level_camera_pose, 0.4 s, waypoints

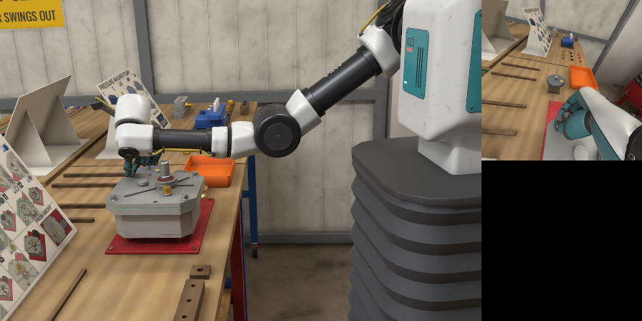R -291 422 1190, -38 92 14, 35 0 94, 2, tips 15 36 125, 16 62 126, 6 44 74, -10 40 66, -22 39 60. Base. Camera 1442, -1 32 95, 100 4 0
R427605547462592514535500594002t500500500i500500500m500500500r500500500l500500500 B500500500

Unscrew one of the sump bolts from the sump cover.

R427606548462592497492500600000t502517494i503483494m500500497r500500497l501500497
